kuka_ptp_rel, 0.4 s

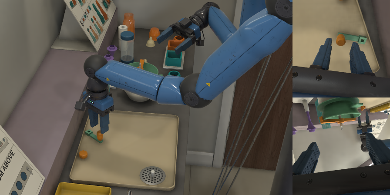R joints 68 -10 107 71 -112 -91, 343 -347 179, 69 63 -35, -67 74 0, 94. L joints -22 26 68 0 -94 -107, 555 27 71, -1 0 -100, 78 -63 -1, 38. Torso joints 806. Base. Camera 350 1219 1034, 4 -82 -58, -100 -6 3

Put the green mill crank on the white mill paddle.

R: PTP_REL {A1 -0.10, A2 0.03, A3 0.08, A4 0.02, A5 0.05, A6 0.14}
L: PTP_REL {A1 0.06, A2 0.02, A3 -0.72, A4 0.01, A5 0.69, A6 -0.06}
